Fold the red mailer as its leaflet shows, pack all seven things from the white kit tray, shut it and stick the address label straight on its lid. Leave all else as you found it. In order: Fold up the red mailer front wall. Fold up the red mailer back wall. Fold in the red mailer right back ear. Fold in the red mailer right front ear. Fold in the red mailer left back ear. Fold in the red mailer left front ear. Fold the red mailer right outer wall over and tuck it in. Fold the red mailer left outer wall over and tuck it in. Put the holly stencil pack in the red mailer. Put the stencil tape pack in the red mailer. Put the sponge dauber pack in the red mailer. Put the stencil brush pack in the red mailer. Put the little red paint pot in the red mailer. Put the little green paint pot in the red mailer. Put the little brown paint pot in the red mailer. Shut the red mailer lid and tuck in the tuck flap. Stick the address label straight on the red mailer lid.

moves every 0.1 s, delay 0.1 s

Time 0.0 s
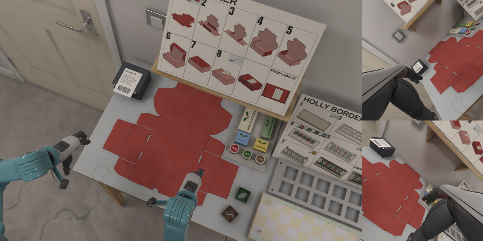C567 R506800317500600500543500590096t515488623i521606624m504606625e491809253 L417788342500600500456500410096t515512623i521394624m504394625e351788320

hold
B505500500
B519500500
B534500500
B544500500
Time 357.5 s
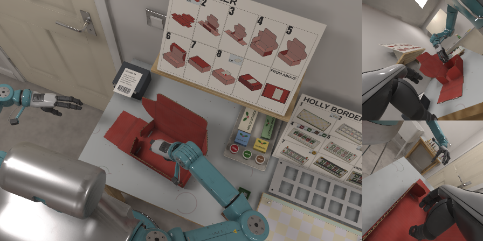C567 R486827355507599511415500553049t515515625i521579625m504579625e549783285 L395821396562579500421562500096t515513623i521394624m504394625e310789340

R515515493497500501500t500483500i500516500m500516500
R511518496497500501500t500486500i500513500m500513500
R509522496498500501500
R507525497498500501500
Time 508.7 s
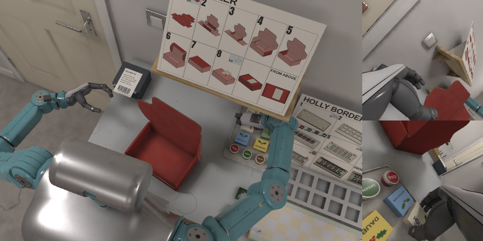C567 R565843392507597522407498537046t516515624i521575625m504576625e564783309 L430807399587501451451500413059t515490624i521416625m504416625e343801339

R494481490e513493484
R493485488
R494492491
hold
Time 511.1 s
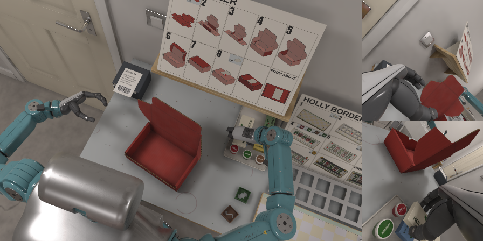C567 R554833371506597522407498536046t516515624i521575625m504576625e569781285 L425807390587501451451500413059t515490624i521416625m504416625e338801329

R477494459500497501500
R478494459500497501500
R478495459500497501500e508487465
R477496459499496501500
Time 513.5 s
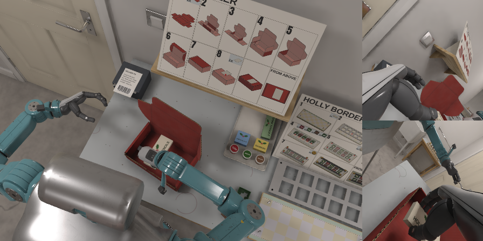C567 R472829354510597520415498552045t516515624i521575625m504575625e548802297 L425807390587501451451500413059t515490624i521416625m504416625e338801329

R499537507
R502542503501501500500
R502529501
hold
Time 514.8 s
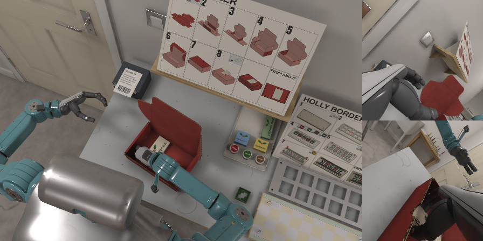C567 R469847358511597520418497557045t516514624i521575625m504575625e542809293 L425807390587501451451500413059t515490624i521416625m504416625e338801329

hold
Rt501513499i499492499m500495499
Rt500501500i500500501m500499500
Rt500499500i500501500m500501500
Rt500499500i500502500m500502500
Rt500499500m500502500
R500501500t500498500i500503500m500503500
Rt500493500i500509500m500508500
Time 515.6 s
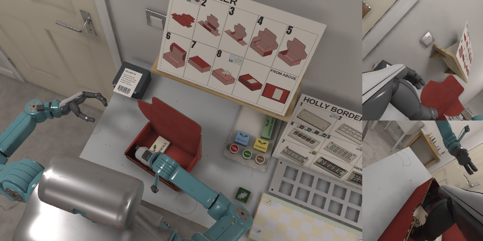C567 R469848358511597520418498557051t516512625i521577626m504578625e542809293 L425807390587501451451500413059t515490624i521416625m504416625e338801329

Rt500494500
Rt500497500
hold
R500490500t500501500
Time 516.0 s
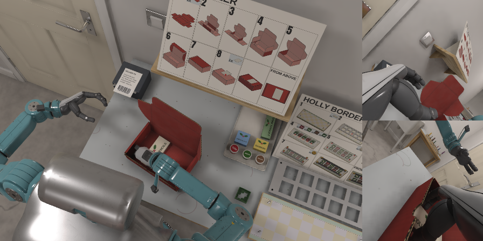C567 R469848358511597520418498557064t516506625i521586626m504585625e542809293 L425807390587501451451500413059t515490624i521416625m504416625e338801329

R500472500
R503461497500499500500
R509461491t500501500
R518470485499498500500
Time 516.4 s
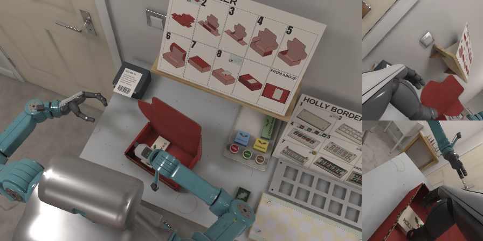C567 R470836357511597520417497556063t515507625i521586626m504585625e544806296 L425807390587501451451500413059t515490624i521416625m504416625e338801329

R528482480499497500500
R536492479499497500500
R541498480499497500500
R544500480
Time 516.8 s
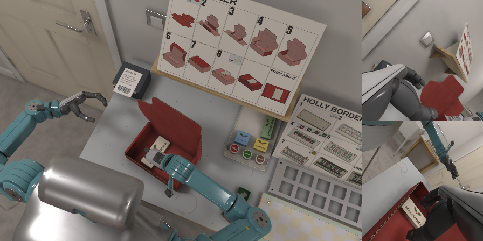C567 R483829349510597520415498553063t515508625i521586626m504585625e554800290 L425807390587501451451500413059t515490624i521416625m504416625e338801329

R547500480500498500500
R548500480500498500500
R548501479499497500500
R547500481
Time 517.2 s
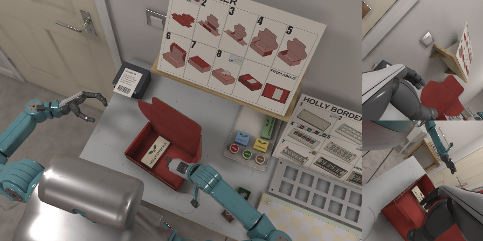C567 R502829340509597520414498550063t515508625i521586626m504585625e568791271 L425807390587501451451500413059t515490624i521416625m504416625e338801329

R545500483499498499500
R540500486499498499500
R535500489500498500500
R529500493500498500500
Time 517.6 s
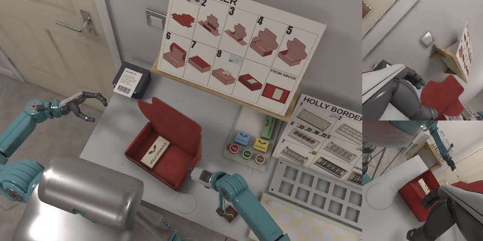C567 R520829334509598520412498547063t515508625i521586626m504585625e574778255 L425807390587501451451500413059t515490624i521416625m504416625e338801329

R525501498499497500500
R523502508499497500500
R525502520500497499500
R528503530500497499500
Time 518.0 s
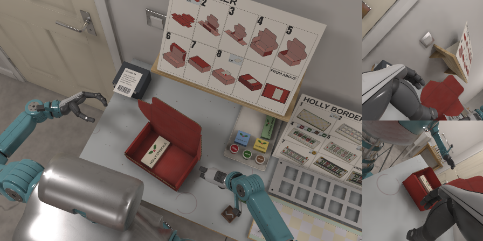C567 R531830335508598520410498544063t515508625i521586626m504585625e575773250 L425807390587501451451500413059t515490624i521416625m504416625e338801329

R530504537499497500500e498512531
R530505542499497500500
R529505544500497499500
R527506544500498499500
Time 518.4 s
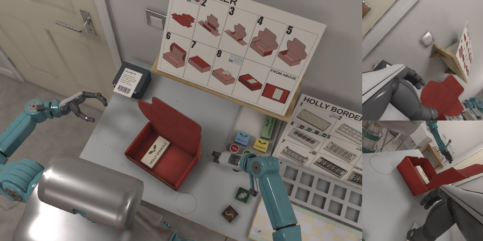C567 R544831351507598520408499539063t515508625i521586626m504585625e574778263 L425807390587501451451500413059t515490624i521416625m504416625e338801329

R524507541500499499500
R522509539
R522512538
R519518535
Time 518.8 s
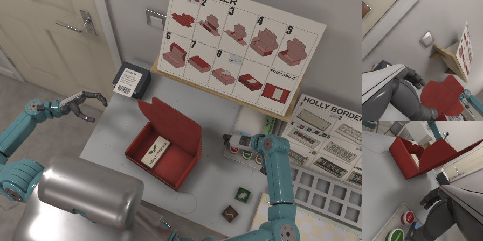C567 R554835368506598520407499537063t515508625i521586626m504585625e570782280 L425807390587501451451500413059t515490624i521416625m504416625e338801329

R515525529
R510523519
R505513508500500499500
hold
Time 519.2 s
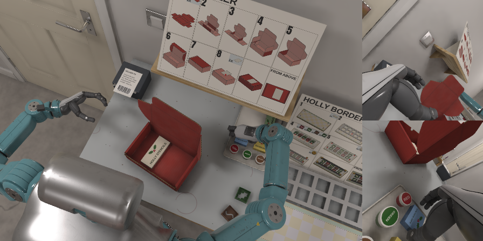C567 R559843378506598519407499537063t515508625i521586626m504585625e562785296 L425807390587501451451500413059t515490624i521416625m504416625e338801329

hold
hold
R500506500
R500510500
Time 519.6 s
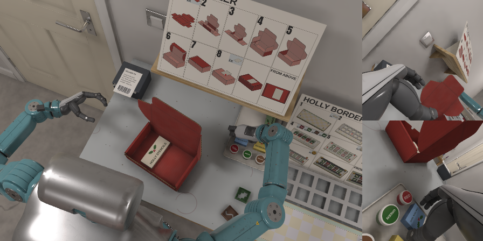C567 R559844378507598520407499537063t515508625i521586626m504585625e561785296 L425807390587501451451500413059t515490624i521416625m504416625e338801329

R500510500
R501506500
R501503500
hold
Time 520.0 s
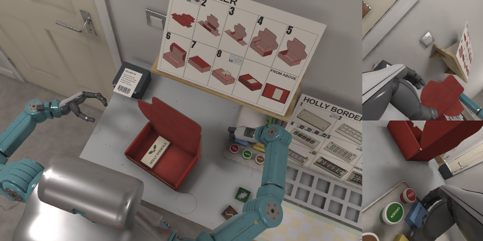C567 R559847379507598520407499537063t515508625i521586626m504585625e560786297 L425807390587501451451500413059t515490624i521416625m504416625e338801329

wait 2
Rt500504500i500496500m500495500
hold
Rt500504500m500495500
Rt500504500i500496500m500495500
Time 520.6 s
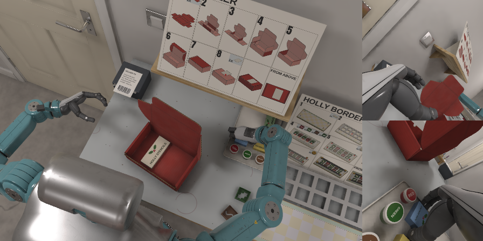C567 R559847379507598520407499537057t516510625i521583626m504582625e560786297 L425807390587501451451500413059t515490624i521416625m504416625e338801329

Rt499504500i500496500m500495500
Rt499504500i500495500m500495500
Rt500504500i500495500m500495500
Rt500499500i500494500m499500500
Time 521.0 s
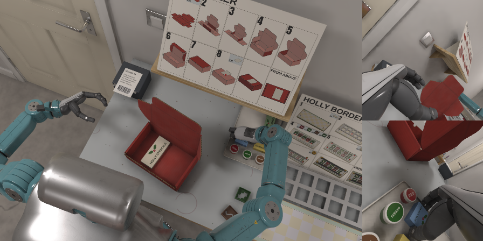C567 R559847378507598520407499537049t515514625i521579626m504577625e560786297 L425807390587501451451500413059t515490624i521416625m504416625e338801329

Ri500494500m500501500
Rt500508499i500496499m500497499
Rt501517497i500493498m500494498
Rt502524496i499489497m500492498
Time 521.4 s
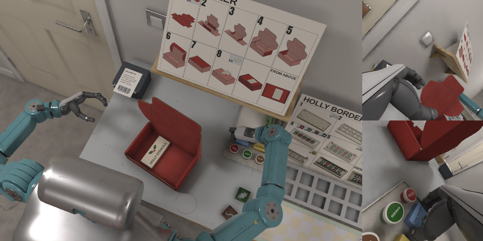C567 R559847379507598520407499537048t515512625i521574626m504576625e560786297 L425807390587501451451500413059t515490624i521416625m504416625e338801329

Rt502521497
Ri499487497m500492498
R500496500t501520496
R500491500
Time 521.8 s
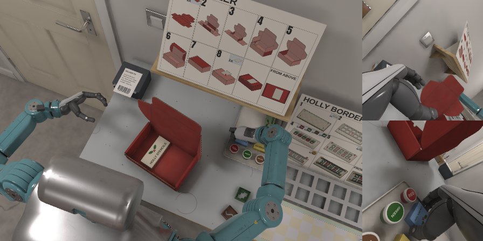C567 R559847378507598520407499537044t515516624i521575625m504575625e560786297 L425807390587501451451500413059t515490624i521416625m504416625e338801329

R499482498e510492493
R497475494
R491475482
R485478470
